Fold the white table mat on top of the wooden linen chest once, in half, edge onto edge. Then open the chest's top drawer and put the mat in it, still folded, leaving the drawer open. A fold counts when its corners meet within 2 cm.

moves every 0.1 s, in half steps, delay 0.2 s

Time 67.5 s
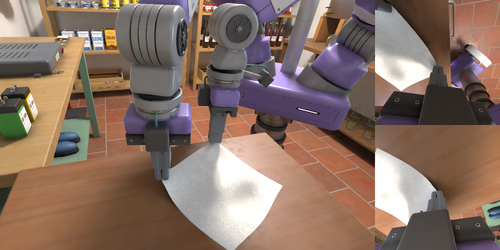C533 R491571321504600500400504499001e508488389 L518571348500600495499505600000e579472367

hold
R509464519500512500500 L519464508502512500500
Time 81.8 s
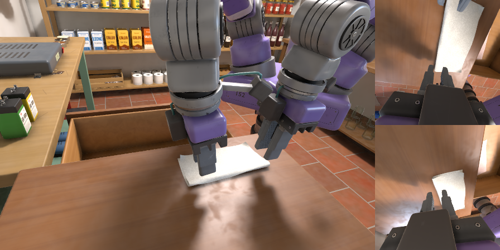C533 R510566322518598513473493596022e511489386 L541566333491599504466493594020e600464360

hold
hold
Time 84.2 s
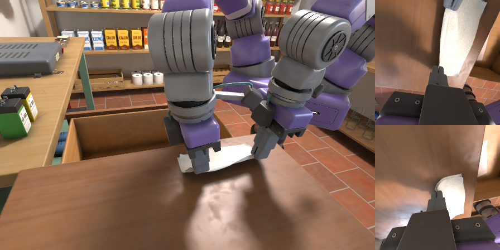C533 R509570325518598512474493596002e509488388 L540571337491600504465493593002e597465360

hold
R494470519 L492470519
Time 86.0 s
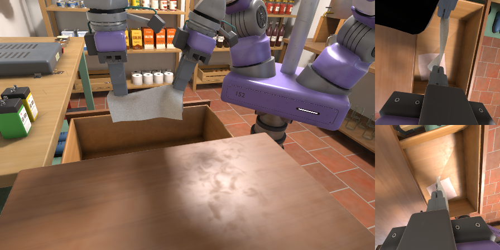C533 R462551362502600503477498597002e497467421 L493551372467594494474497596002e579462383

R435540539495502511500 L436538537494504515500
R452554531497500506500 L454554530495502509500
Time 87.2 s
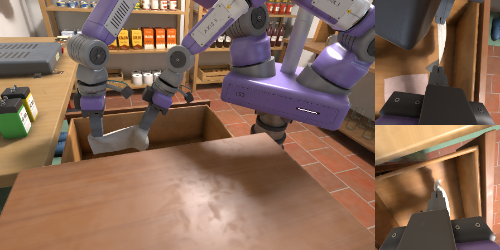C533 R439596379494600499478500598002e481488421 L470594389455588490478500598002e552492399

R511550460 L516552457
R514544454 L518546453
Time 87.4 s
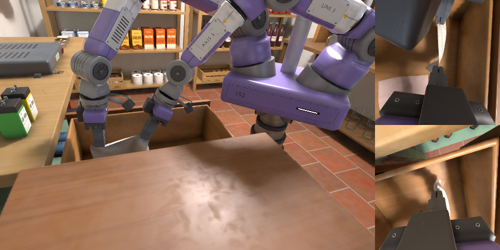C533 R440602378493600499478500598002e480494418 L470601388455588490478500598002e550497398

R514542456 L518546451500500500500
R512540458 L516544453
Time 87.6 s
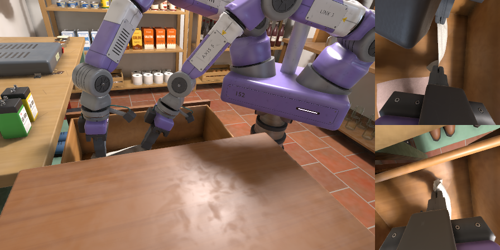C533 R441610373493600499478500598002e480499414 L472608383454588490478500598002e549501395

R511538460 L516540457
R511536464 L513536462
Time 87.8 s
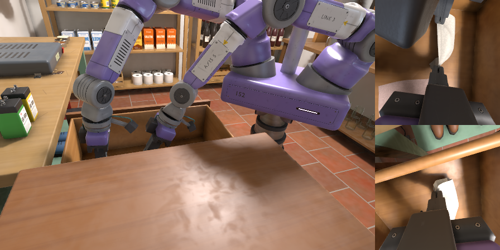C533 R442613369493600499478500598002e481504410 L473612380454588490478500598002e549505392

R510532468 L512532468
R504520481 L508518481
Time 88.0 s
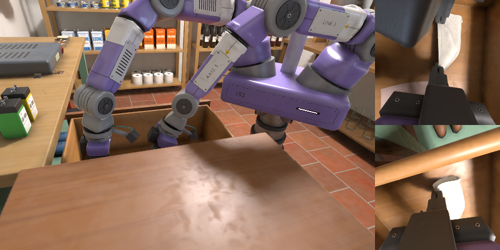C533 R444619363493600499478500598002e482509407 L475618374454588490478500598002e549509388

hold
L502500500
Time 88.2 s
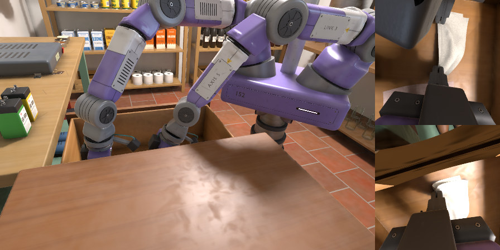C533 R445621361493600499478500598002e483513404 L476621371454588490478500598002e550512385

hold
R498496502 L500498502
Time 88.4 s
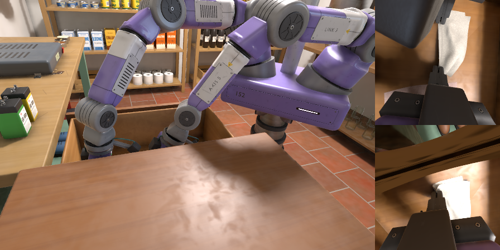C533 R445623359493600499478500598002e483514404 L476622369454588490478500598002e550513384

R498480514 L498480516
R496462529 L496462531
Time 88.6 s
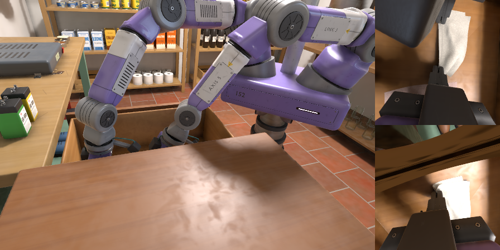C533 R445623359493600498478500598002e483514404 L476622369454588490478500598002e550513384

R493456537 L495456537500500498500
R491456540501500496500 L495458537501498494500
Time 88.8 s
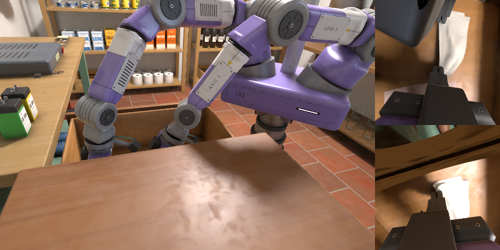C533 R445621360493600498478500598002e483512405 L476621371454588490478500598002e550511386

R489458540503502490500 L491460538504494483500
R489460542502504486500 L489464540507492475500
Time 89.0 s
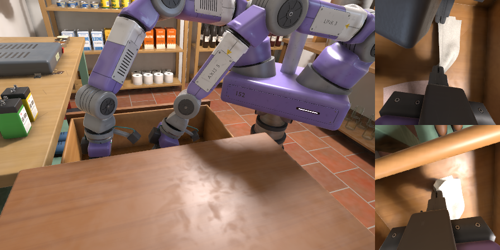C533 R445617363493600498478500598002e482506408 L476617374454588490478500598002e550506389

R489464542502504484500 L487464540508490473500
R487464540504504483500 L487466540507490475500
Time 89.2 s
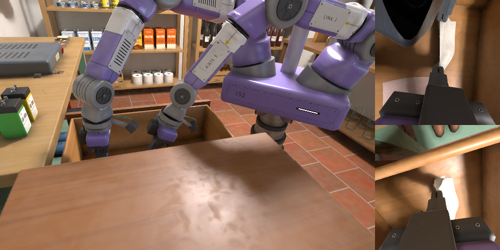C533 R443611369496600499479500598002e481502411 L475611379460591490476500597002e550504391

R487462540 L486464542504494483500
R487464540 L488464542
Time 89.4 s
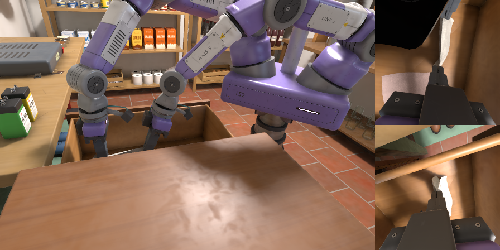C533 R442607373502600500480501598002e479500416 L473607383470595491472500596002e549504392

R494478527 L493476525
R499492508
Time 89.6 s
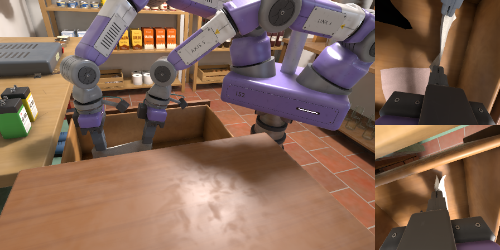C533 R441603378506600501481500598002e478498419 L472603388477597492470500595002e548506395

L500502498
hold
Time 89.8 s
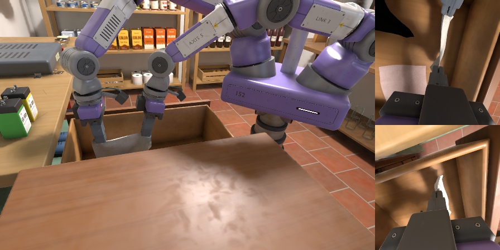C533 R440600381506600501481500598002e478495422 L471600391477597492469500595002e548504397

hold
L500500500
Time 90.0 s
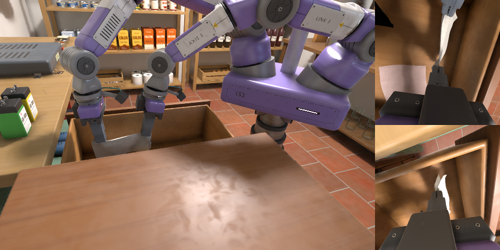C533 R440600381506600501481500598002e478495422 L471600391477597492469500595002e548504397

R500502500
R500500500500500498500
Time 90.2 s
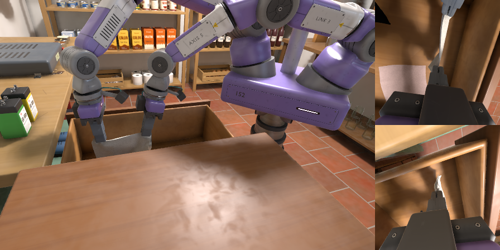C533 R440600381506600501481500598002e478495422 L471600391477597492469500595002e548504397

hold
hold
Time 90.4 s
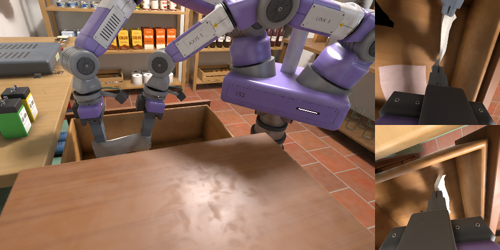C533 R440600381506600501481500598002e478495422 L471600391477597492469500595002e548504397

hold
hold
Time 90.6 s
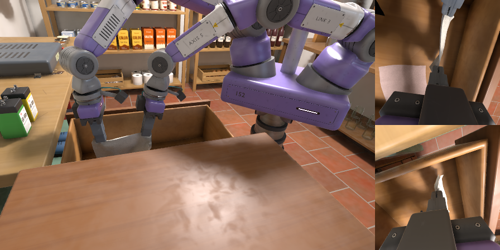C533 R440600381507600501481500598002e478495422 L471600391477597492469500595002e548504397

hold
R500504500e495506507 L500504500
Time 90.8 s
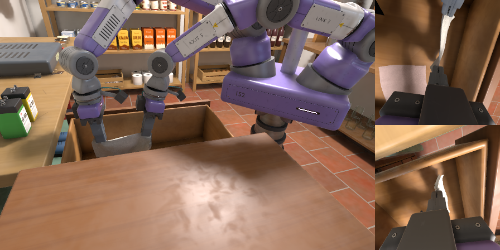C533 R440600381507600501481500598002e478495422 L471600391477597492469500595002e548504397

R500522498 L500522498
R501540494 L503538492
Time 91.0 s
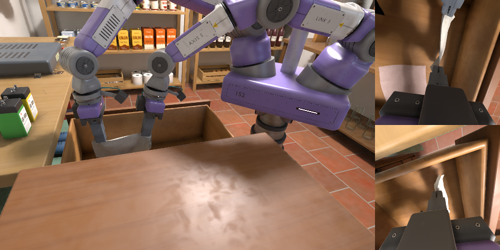C533 R440600381507600501481500598002e478495422 L471600391477597492469500595002e548504397

R506536473 L508534473
R514522454 L514522454
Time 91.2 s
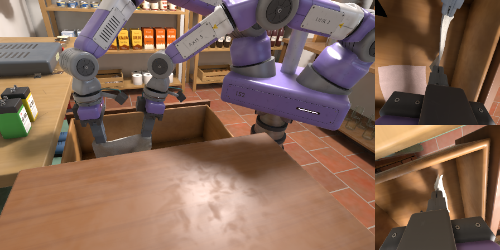C533 R440602381507600501481500598002e477497422 L471602391477597492469500595002e548506397

R519516445 L517518447
R517520445 L517520445
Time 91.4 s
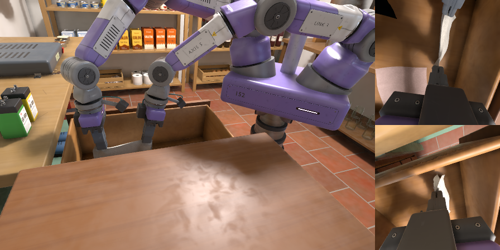C533 R440607379507600501481500598002e477501420 L472606388477597492469500595002e548508395

R515528448 L515526448
R516532451 L516532451
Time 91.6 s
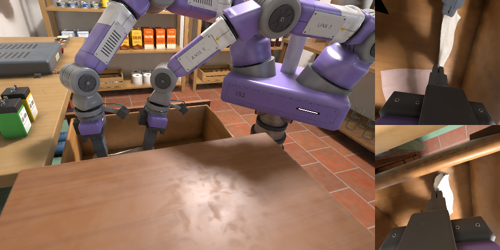C533 R442608373507600501481500598002e478504416 L474608383477597492470500595002e548509391

R514538458 L514538458
R513542462 L513542462
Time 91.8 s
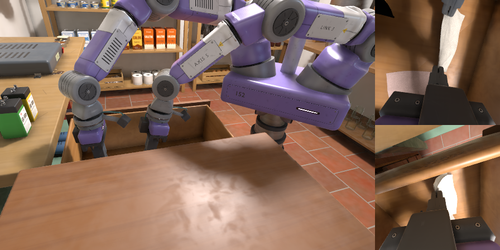C533 R444610368507600501481500598002e479508412 L475610378477597492469500595002e549511387

R510544468 L510544468
R507538475 L507540477
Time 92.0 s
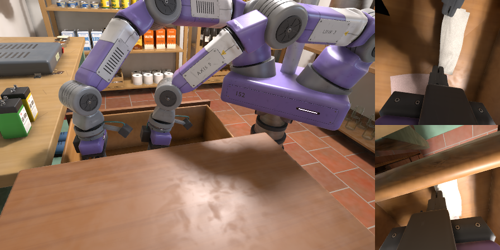C533 R446615362507600501481500598002e481513408 L477615372477597493470500595002e550514384

R504522487 L504524487
R501508496
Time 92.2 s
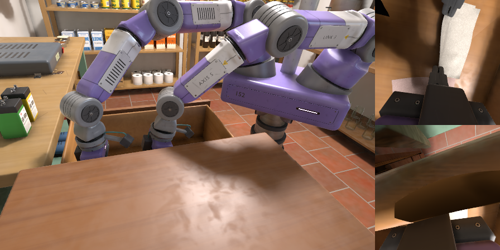C533 R447620358507600501481500598002e482519405 L478620368477597493469500595002e550518382

hold
hold
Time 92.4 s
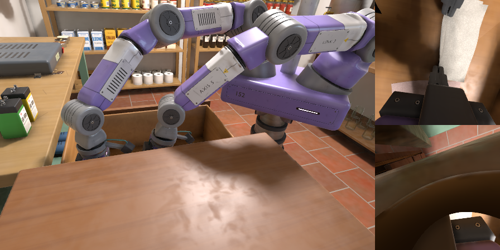C533 R448623357507600501481500598002e483523404 L479623367477597493470500595002e551521382

R498500500500500500515 L500500500500500500515
hold
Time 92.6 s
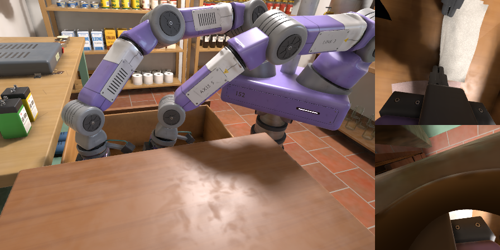C533 R448623356507600501481500598002e483523404 L479623366477597492470500595002e551521382

hold
hold
hold
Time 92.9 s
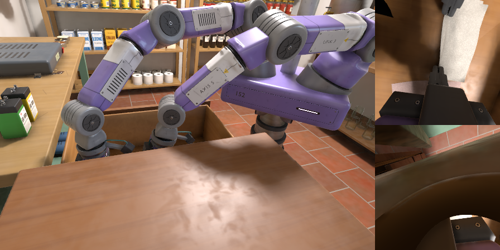C533 R447623356507600501481500598002e483523404 L479623366477597492470500595002e551521382

hold
R500494500500500500506 L500496500500500500506
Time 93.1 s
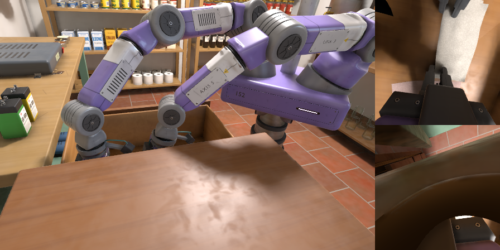C533 R447623356507600501481500598017e483523404 L479623366477597492470500595017e551521382

R500470500 L500470500
R500442500500500500504 L498442502500500500504
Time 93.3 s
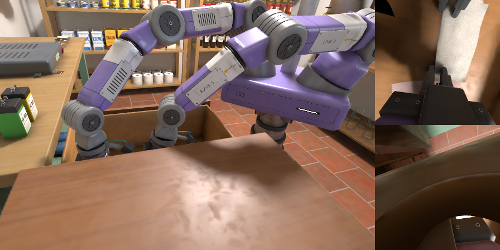C533 R447623356507600501481500598017e483523404 L479623366477597492470500595017e551521382

R499422506 L497420506
R498412512502500500504 L498412512500500500504
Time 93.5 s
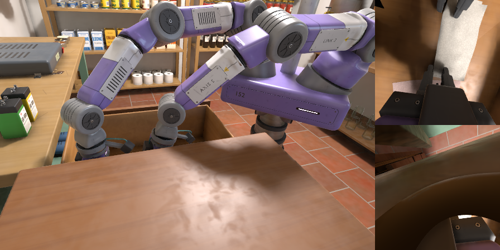C533 R447621356507600501481500598023e483520404 L479621366477597492470500595023e551518381

R496406515 L494406515
R496404517500500500503 L494406515500500500503e516436500
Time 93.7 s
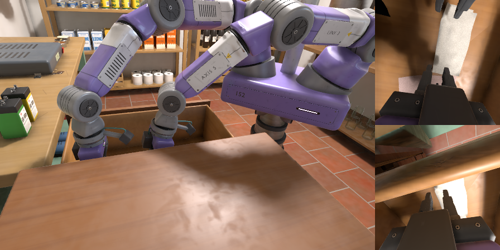C533 R447615357507600501481500598027e482513405 L479615367477597492469500595027e551511381

R494404517 L494404517e518440500
R494404517500500500504 L496404517502500498504e517444508
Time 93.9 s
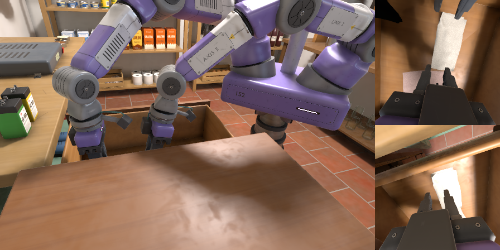C533 R447602359507600502481500598031e483504408 L478602369477597492469500595031e553502382

R494406517 L494404517
R496412515 L494412515500500500500
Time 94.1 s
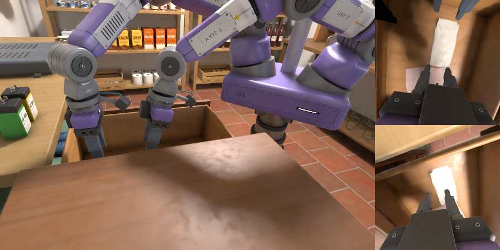C533 R446591360506600501481500598034e483496411 L477591370476597492469500595034e555495382

R499446508 L497446510
hold
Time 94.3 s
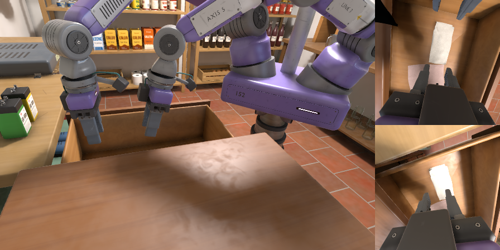C533 R445580362506600501481500598038e484489414 L477580372477597493470500595038e557489384

R498502500
hold
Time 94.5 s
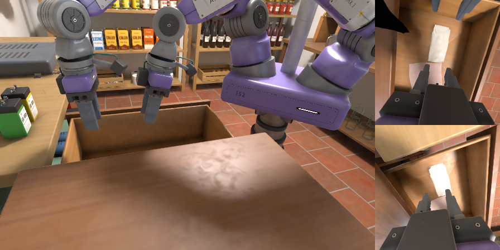C533 R445574363506600501481500598038e485485416 L476574374477597492469500595038e558486385

hold
hold
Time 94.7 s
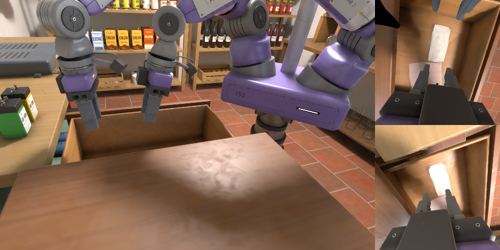C533 R445573364507600501481500598038e485485416 L476573374477597493469500595038e558486385

hold
hold
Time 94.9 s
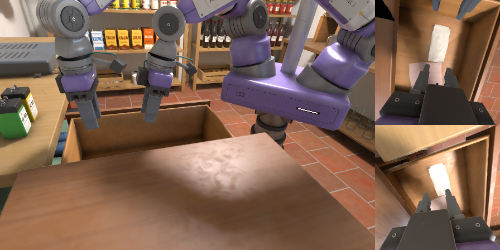C533 R445573364507600501481500598038e485485416 L476573374477597493469500595038e558486385

hold
hold
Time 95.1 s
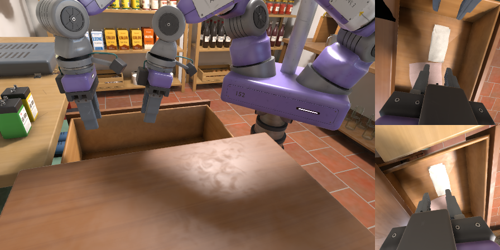C533 R445573364507600501481500598038e485485416 L476573374477597493469500595038e558486385

hold
hold
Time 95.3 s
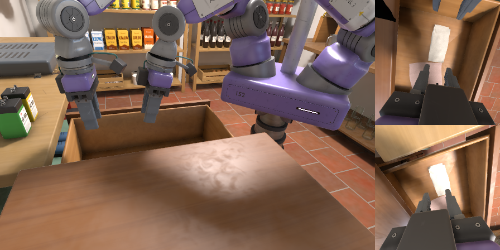C533 R445573364507600501481500598038e485485416 L476573374477597493469500595038e558486385

hold
hold
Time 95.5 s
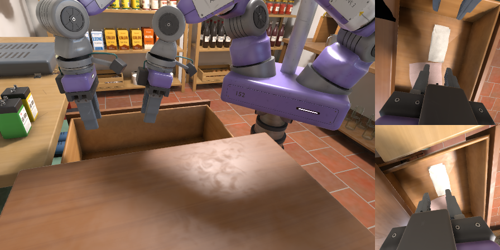C533 R445573364507600501481500598038e485485416 L476573374477597493469500595038e558486385

hold
hold
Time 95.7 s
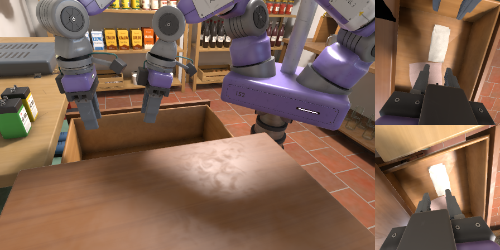C533 R445573364507600501481500598038e485485416 L476573374477597493469500595038e558486385

done
